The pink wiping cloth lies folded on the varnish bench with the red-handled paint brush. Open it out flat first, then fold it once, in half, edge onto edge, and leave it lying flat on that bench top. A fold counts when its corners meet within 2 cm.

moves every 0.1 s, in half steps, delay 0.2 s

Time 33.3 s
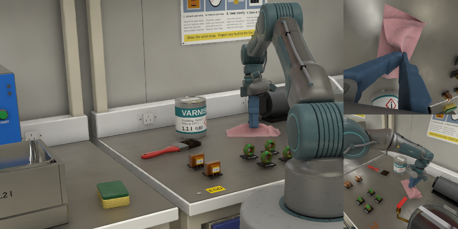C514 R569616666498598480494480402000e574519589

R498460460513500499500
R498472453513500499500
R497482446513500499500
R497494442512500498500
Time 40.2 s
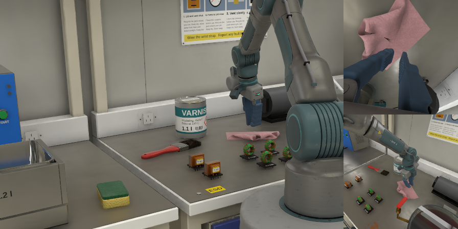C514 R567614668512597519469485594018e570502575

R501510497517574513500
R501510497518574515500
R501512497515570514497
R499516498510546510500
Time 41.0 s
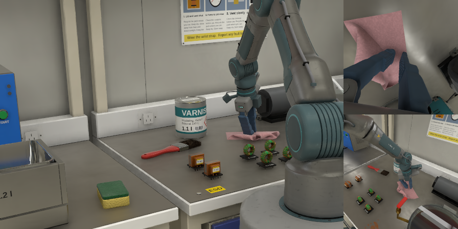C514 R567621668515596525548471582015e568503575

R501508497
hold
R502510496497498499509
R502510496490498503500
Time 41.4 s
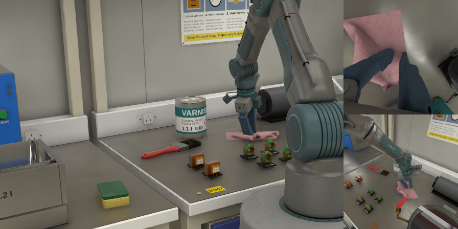C514 R567621668515596526549470582018e568503576

R502516496483500510511
R503514498479500512500
R502518496481500511510
R503514498486500508500
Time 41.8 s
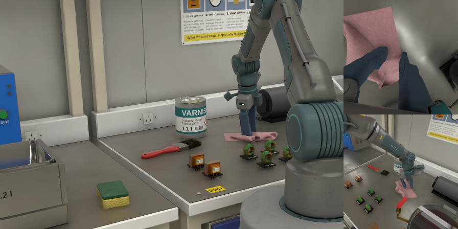C514 R567621669509598516550482585033e570506579

R502514496490500506509
R503510498493500504500
R503508498497500502508
R503506501
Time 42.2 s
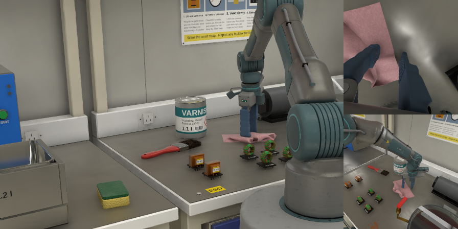C514 R567622669503600506551493586049e572510582

R503506501502498499507
hold
R504506502503500498507
R504506502503500498500
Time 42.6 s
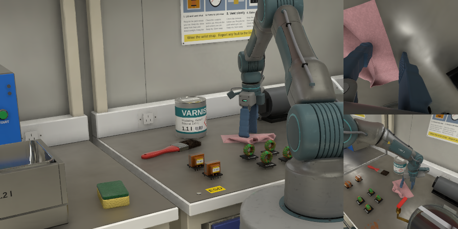C514 R567622669503600506550494586064e572511583

R505506504505500497508
R506506506505500497500
R506506506507500496507
R507506505507500496500
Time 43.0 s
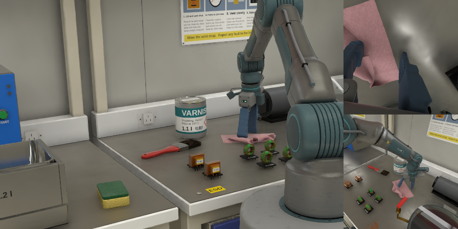C514 R568622669505600508550491586079e572510582

R506506503507500496503
R506506503507500496500
R507506505507498496500
R506506503505498497500
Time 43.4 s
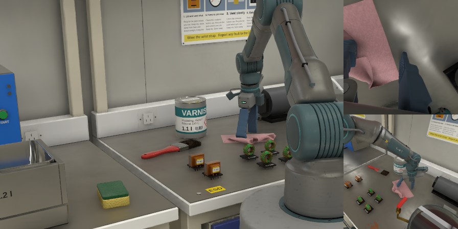C514 R568622670507599512550486585090e571509581

hold
R505506502
hold
R505500502
R505472502
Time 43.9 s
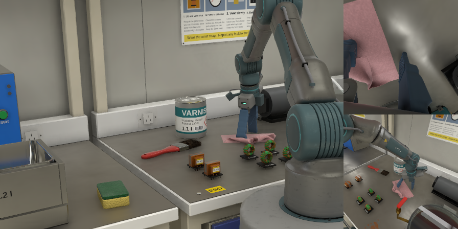C514 R568622670508599514550484585090e571508581

R505444497500496500464
R508440482496476500500
R513466465491452500460
R516494459489440501460
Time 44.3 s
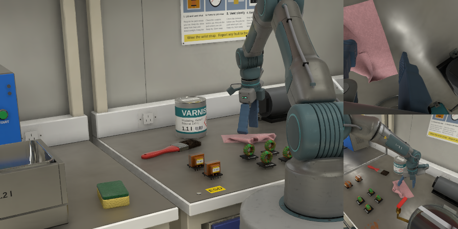C514 R569615670508599514547484587087e572506579

R516508459488438502466
R513518463488436502500
R513526470490440503500
R508530482495462503500
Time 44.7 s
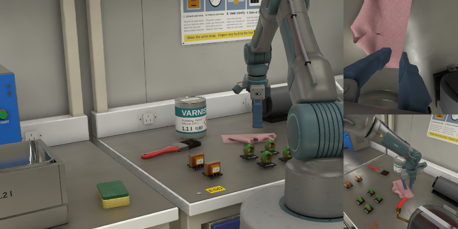C514 R572615662502600508508492599018e574502575

R502528492
R500522496
R501518497500500500510
R501508506
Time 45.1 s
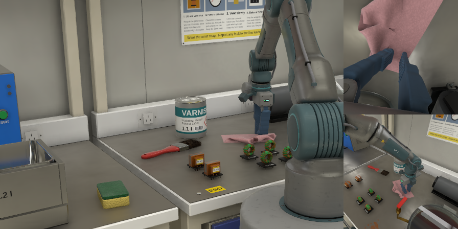C514 R573621660499600505485495599018e576503577

R501508511500500500520
R500508516
R500508516500500500510
R500508516
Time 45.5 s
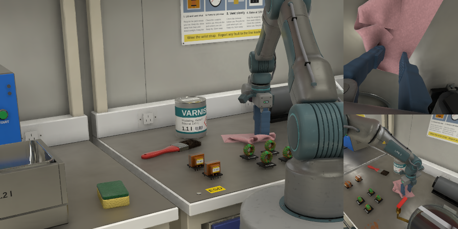C514 R573622662499600505485495599038e576505579

R502508515500500500511
R502508515
R502508515500502500510
R500508516
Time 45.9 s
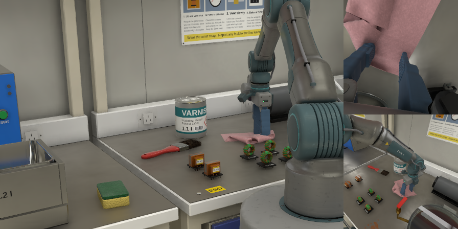C514 R573622665499600505484495599060e576508581

R500508516500500500510
R500508516
R502508515500500500510
R502508515
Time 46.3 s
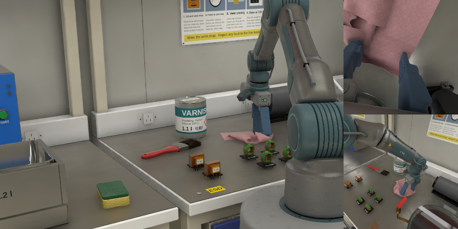C514 R573622668499600505485495599080e576510582

R501508513
hold
R501508502
hold
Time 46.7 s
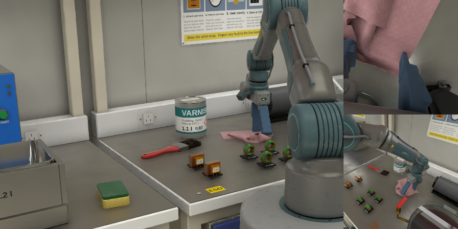C514 R573622672499600505485495599090e576513584

hold
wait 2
R501470497
R496438498500504500460
R475438496502526499460
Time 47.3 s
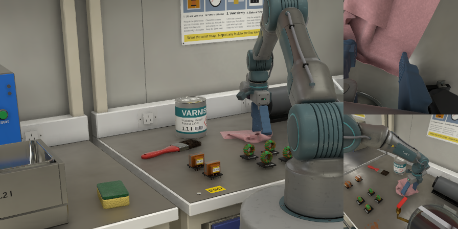C514 R573621672499600505485495599090e576512584

R452474488500548500460
R444514490500560500460
R452534493500558500460
R474538494502538499468
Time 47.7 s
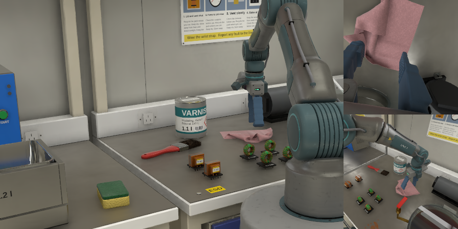C514 R568613671500600505502495600066e573509581

R491530496
R501522497
R501518497500500500509
R501508497
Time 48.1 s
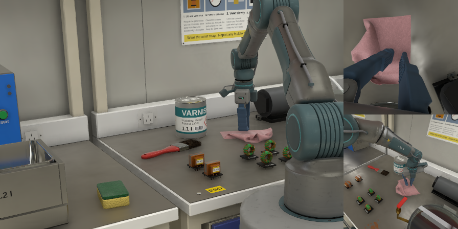C514 R561620671502600506529494595018e569511583

hold
R501508497498498501500
R501508497498498501509
hold
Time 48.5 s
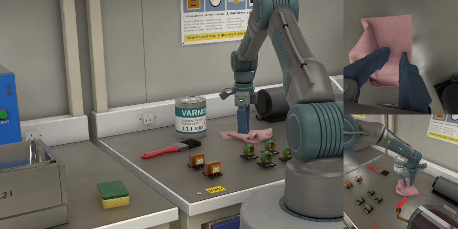C514 R561622671502600506530494595027e569512584

R501508497500500500509
hold
R501508497500500500509
hold
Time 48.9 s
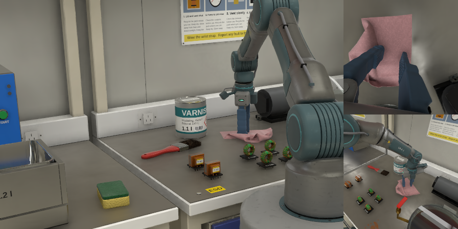C514 R561622671502600506529494596045e569512584

R501508497500500500509
hold
R501508497500500500509
hold
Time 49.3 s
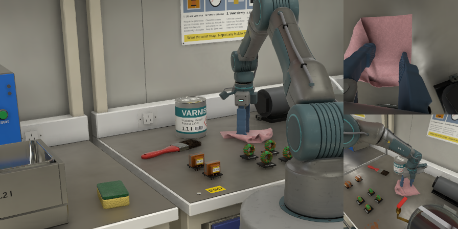C514 R561622671502600506529494595063e569512584

R501508497498500501508
hold
R501508497500498500509
hold
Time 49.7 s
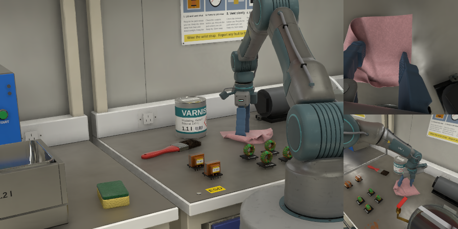C514 R561622671502600506529494595081e569512584

R501508497500500500500
hold
hold
hold
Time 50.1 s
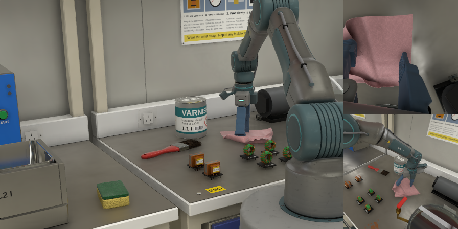C514 R561622671502600506529494595090e569512584

hold
R501484497
R502462492500504500460
R506456474501524502460
R511466450500546500460
R516484438500558500460
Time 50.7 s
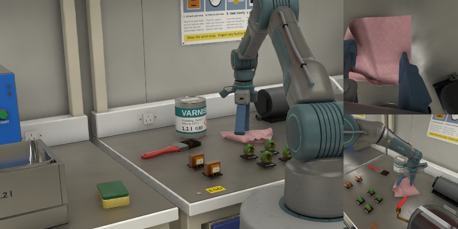C514 R561619671502600505530494595090e569511583

R514492439500556500460
R510496460500536500471
hold
hold
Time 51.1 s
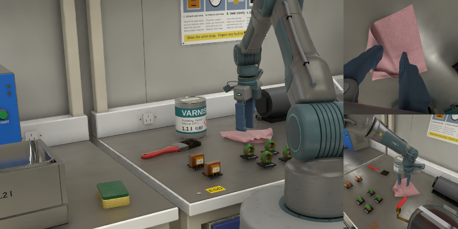C514 R563615660503600505562494578033e571502575

hold
R501498497
hold
hold
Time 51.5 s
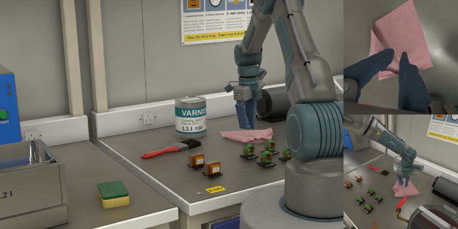C514 R564615658504600504566494575018e571501574

R504520502500500500497
R506542506
R505544504
R503524501500500500510
R501508497
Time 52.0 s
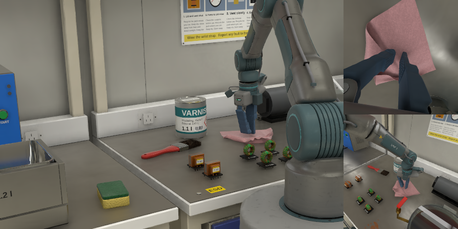C514 R564622659504600504566495575015e571505577

hold
hold
R502508495500500500509
hold
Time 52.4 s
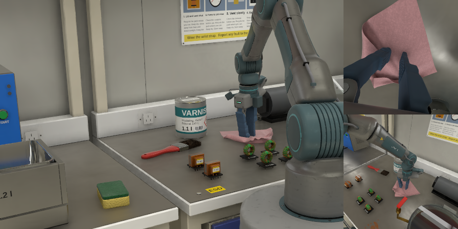C514 R564622659504600504566494574025e571505578

R502508495500500500509
hold
R502508495498500501510
hold
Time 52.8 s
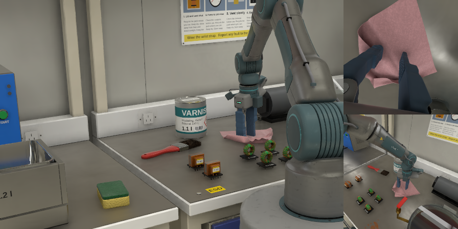C514 R564622659504600505566494574043e571505577

R502508495497500499509
hold
R502508495500500500509
hold
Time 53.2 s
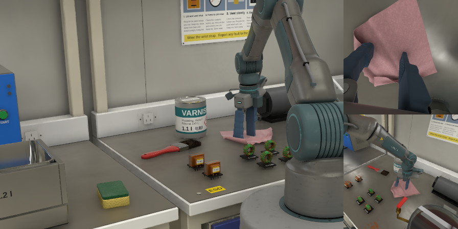C514 R564622659504600504566494575062e571505578

R502508495501500497509
R502508495502500496500
R500508496504500495510
R500508496504500495500
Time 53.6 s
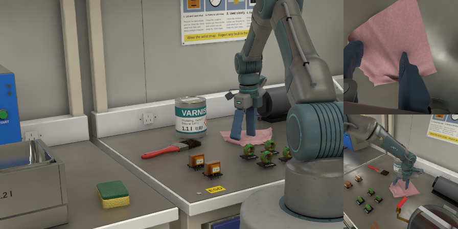C514 R564622659505600506566492574080e570504577

R502508495504500495500
R502508495502500496500
hold
hold
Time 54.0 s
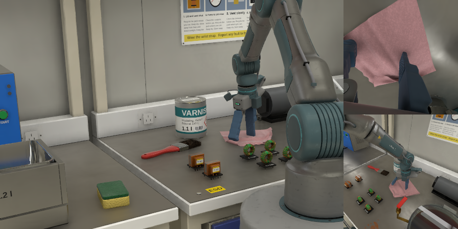C514 R564622659508599510566488574090e569503576

R497498490
R490488483
R483476478
R482464476500496500488
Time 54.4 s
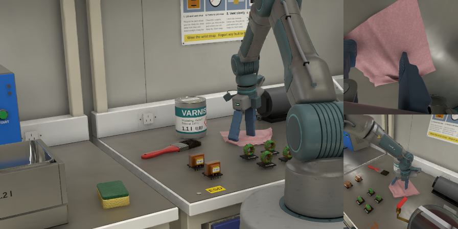C514 R564622659508599509566488574090e569503576

R489468481497472499500
R497476490495446498475
R502482492493432499500
R502482492494428501488
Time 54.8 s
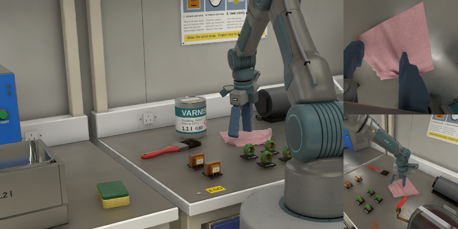C514 R561616655507599509551489585065e568499571

R505482488494428501500
R504486486494428501488
R505490484496428500500
R504492482496428500487
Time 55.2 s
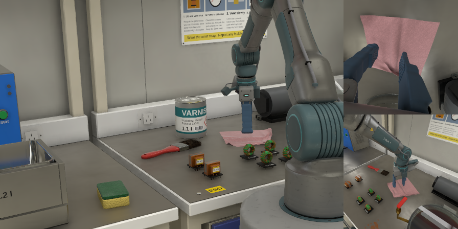C514 R561613653504600507508493599049e570497569

R504492482497428502500
R504492482497428502488
R505494481498428501500
R505498481499428503500
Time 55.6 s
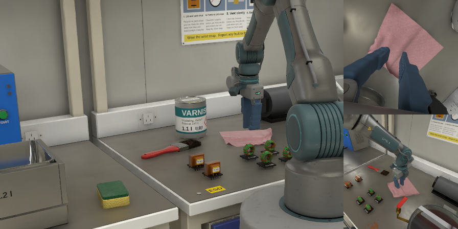C514 R562612650499600505452495588016e571495567

R505500481499428503500
R505502484499434503500
R503502489499456503500
hold
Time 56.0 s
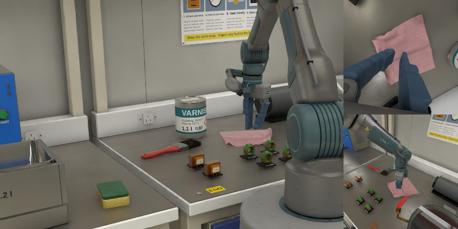C514 R563612647496600504419495559016e573494566

hold
hold
R501518497500498500500
R501538497500494500500
R501542497
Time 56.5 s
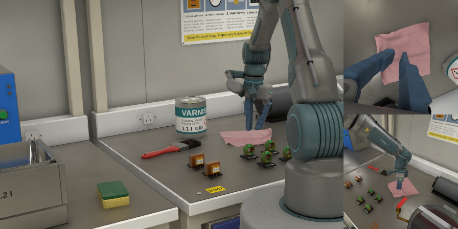C514 R563613646495600503412494547016e573495567

R501532497
R501522497
R501518497500500500509
hold
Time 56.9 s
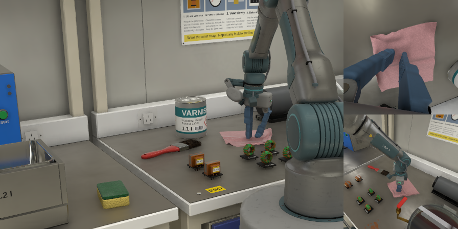C514 R563621646495600502411494545016e573498570

R501508497
hold
R501508497500500500509
hold
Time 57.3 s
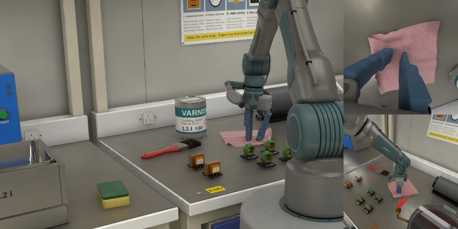C514 R563622646495600503411494545025e573498571

R501508497500500500509
hold
R501508497500500500509
hold
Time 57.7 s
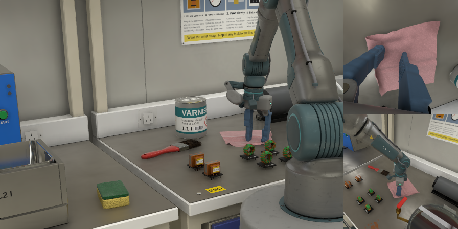C514 R563622646495600503411494545044e573498570

R501508497500500500509
hold
R501508497500500500510
hold
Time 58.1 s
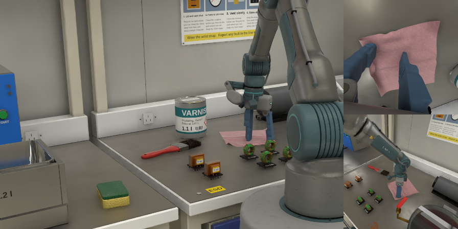C514 R563622646495600503411494545062e573498570

R501508497501500502509
R501508497503500505500
R501508497504500507509
R501508497503500510500
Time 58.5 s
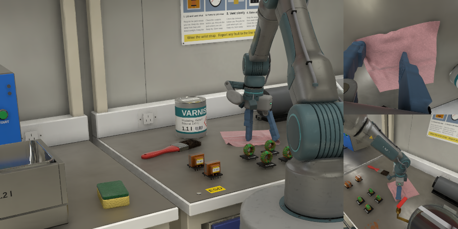C514 R563622646494600503411493545081e573498570

R501508497503500510500
hold
hold
hold
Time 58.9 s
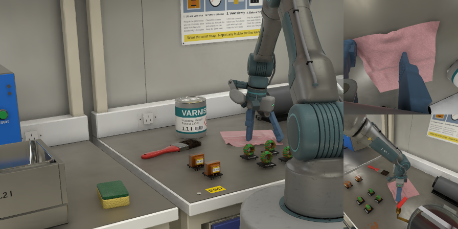C514 R563622646488599506411487544090e575497570

R509508495500504500500
R516508491500508500500
R519508489500510500500
R519506489500510500500
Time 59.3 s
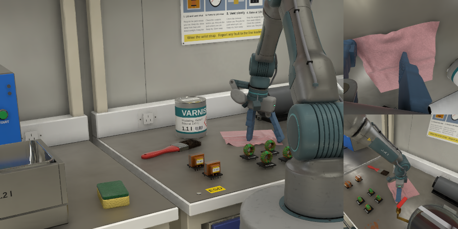C514 R564622646488599507413486547090e576496569

R520506491499510498500
R520506491497510499500
hold
R506502494
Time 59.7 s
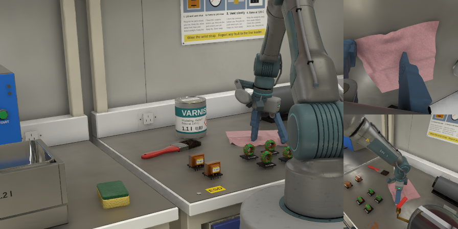C514 R567622645488599508416486552090e577496568

R502482495
R499460494499504498489
R488450491496524498500
R477460483490546499478
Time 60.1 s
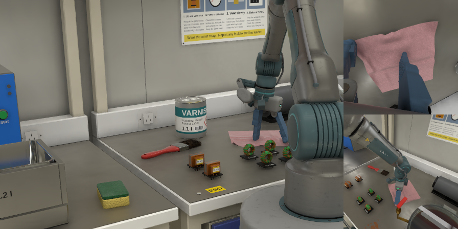C514 R568618644488599507417486554090e577494566

R468476479487558498500
R462484478486560496483
R459488477488560495500
R459490477490560494489
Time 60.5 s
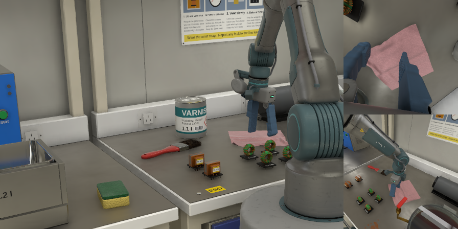C514 R563613641492600504438492578064e575492563

R460492474490560494500
R460492474490560494500
R460494474492560493500
R462496478493556492500
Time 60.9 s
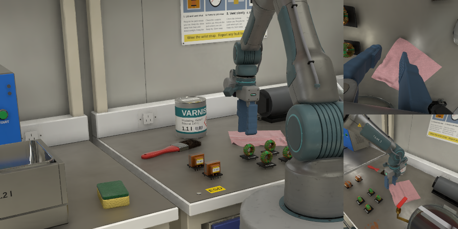C514 R554611637496600498476501597046e570491562

R478496485494536494500
R492498493
R501498497
R501498497501500502500
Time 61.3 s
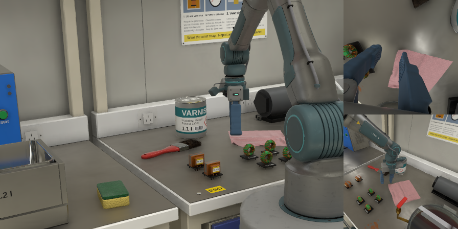C514 R548611633500600494508506600046e566491561

hold
hold
R499520498500498500500
R497540499500496500500
